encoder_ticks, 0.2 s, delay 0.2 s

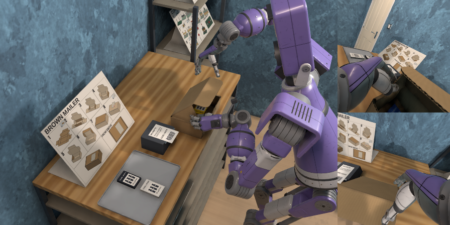R joints -33 117 63 120 88 -61 73, 472 -183 1043, -20 32 -93, 96 -13 -25, 95, tips 15 -8 124, 21 101 126, 4 102 125, -12 102 121. L joints 43 17 -68 122 -54 -97 137, 458 11 938, 85 -34 -40, -43 -89 -16, 0, tips 16 -36 124, 21 -53 125, 4 -49 125, -12 -45 121. Torso joints 432. Base. Camera 66 1130 2067, 30 -66 -68, -91 -41 0
1670,3380,2764,3412,3044,1351,2875,95,15,-8,124,21,101,126,4,102,125,-12,102,121,2542,2237,1272,3437,1429,944,3611,0,16,-36,124,21,-53,125,4,-49,125,-12,-45,121,432,0,0,2048

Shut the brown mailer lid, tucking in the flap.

1649,3563,2767,3295,3149,1290,2813,95,15,-8,124,21,101,125,4,101,125,-12,102,121,2542,2238,1272,3437,1430,945,3611,0,17,-46,121,20,-45,122,4,-48,125,-12,-45,121,431,0,0,2048
